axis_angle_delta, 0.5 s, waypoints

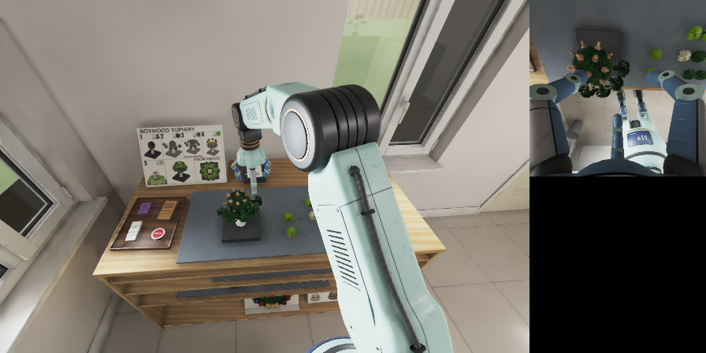R 584 31 1058, -1 -2 -100, -68 -74 2, 94, tips 0 -55 146, 47 27 147, -48 27 147. Base. Head -20 42. Camera 47 182 1580, 70 -25 -67, -34 -94 0

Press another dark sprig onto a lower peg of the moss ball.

position: -4.2 -9.4 -1.5; rotation: -0.53 0.10 0.84 11.0; gripper: 7.9; thumb: 0.0 0.7 0.0; index: -0.8 -0.5 -0.1; middle: 0.9 -0.4 0.0
base: 0.0 0.0 0.0
head: 0.1 0.1
